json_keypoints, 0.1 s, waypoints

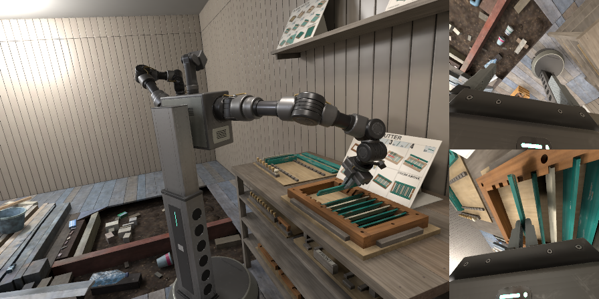R 224 -706 111, 28 50 -82, -40 -71 -57, 7. L 335 492 398, 0 0 -100, 0 -100 0, 110. Base. Camera -821 -1054 560, 69 69 -24, 68 -72 -11
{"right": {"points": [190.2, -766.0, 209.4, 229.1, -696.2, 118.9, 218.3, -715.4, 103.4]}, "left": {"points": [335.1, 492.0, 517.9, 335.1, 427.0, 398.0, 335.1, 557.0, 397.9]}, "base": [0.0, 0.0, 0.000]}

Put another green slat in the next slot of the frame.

{"right": {"points": [186.9, -769.3, 201.5, 223.4, -702.9, 107.9, 215.3, -717.3, 96.7]}, "left": {"points": [335.5, 492.6, 517.6, 335.4, 427.6, 397.6, 335.4, 557.6, 397.6]}}
